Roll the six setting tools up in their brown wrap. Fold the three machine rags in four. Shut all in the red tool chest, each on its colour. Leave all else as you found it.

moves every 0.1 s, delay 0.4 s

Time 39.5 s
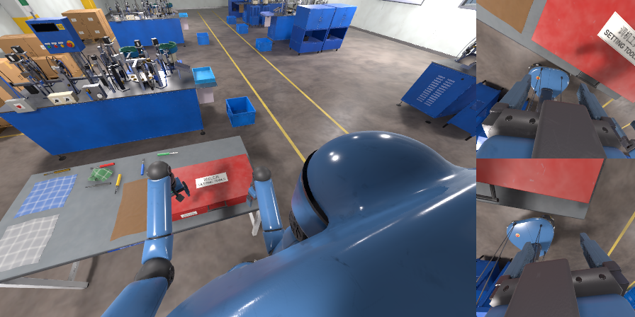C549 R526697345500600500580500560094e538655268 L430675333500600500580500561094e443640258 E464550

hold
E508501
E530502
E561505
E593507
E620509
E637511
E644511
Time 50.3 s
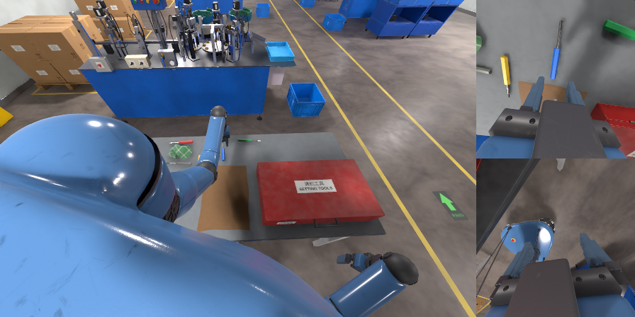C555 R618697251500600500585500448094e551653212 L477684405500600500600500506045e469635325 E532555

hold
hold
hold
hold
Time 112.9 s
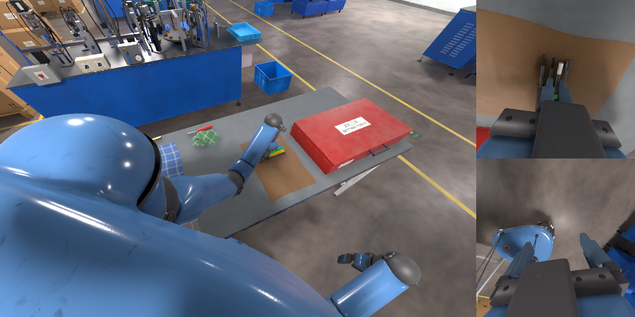C555 R618695252500600500585500448094e551653212 L538674379500600501458499591013e494635315 E532555

L499477502504500495505
L496479503505500495500
L491487505505499496503
L485491507504499497500
L479492509504500498500
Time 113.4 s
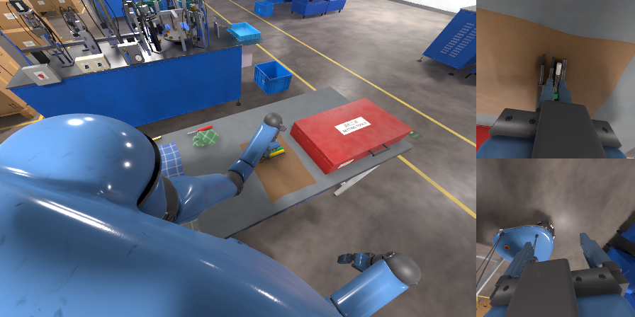C555 R618695251500600500585500448094e551653212 L538672379502600502458499591013e493635315 E532555

L472493511504500499500
L467493514504499500500
L462495515503499500500
L458496516503500501504
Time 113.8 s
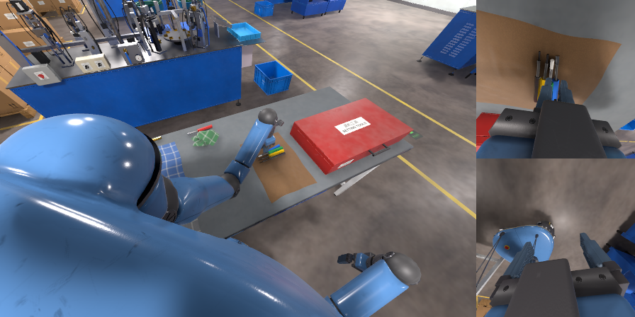C555 R618695252500600500585500448094e551653212 L534665382509599510457495590018e490637314 E532555

L456496518503500502500
L454497520502499502505
L452497522501499502500
L452497523501499503500
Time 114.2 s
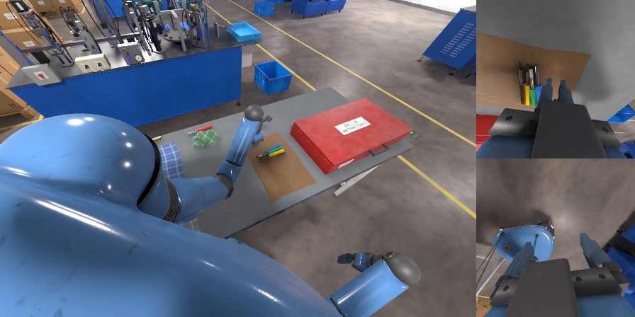C555 R618695252500600500585500448094e551653212 L520662387510598515456490589016e483639314 E532555

L452497522500499504500
L451497521498500504500
L452499519497500503500
L454500518497500503503
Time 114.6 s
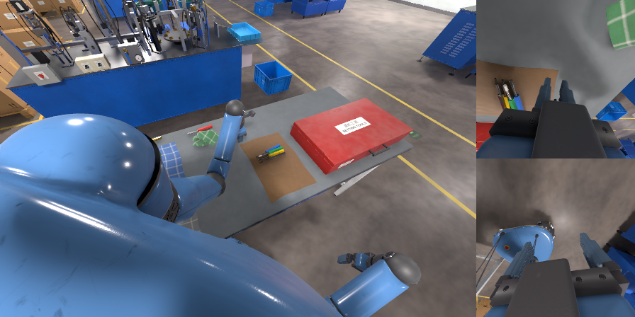C555 R618695252500600500585500448094e551653212 L499661396507598518456487589021e476639317 E532555

L457500517496499503500
L460500515494499502500
L462502514491499501500
L463504514490499500500
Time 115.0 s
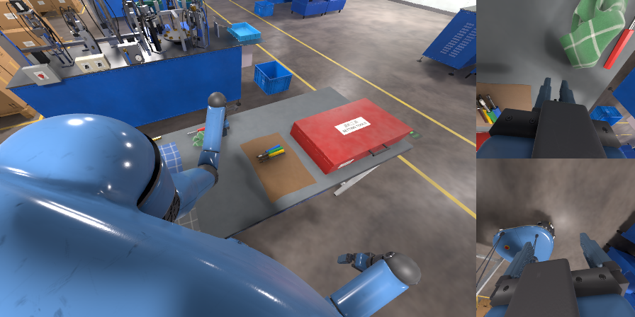C555 R618695252500600500585500448094e551653212 L477660405502599516456487589021e468635324 E532555

L463506515494500500500
L463507515498500501500
L465507513
L470507512501499500500
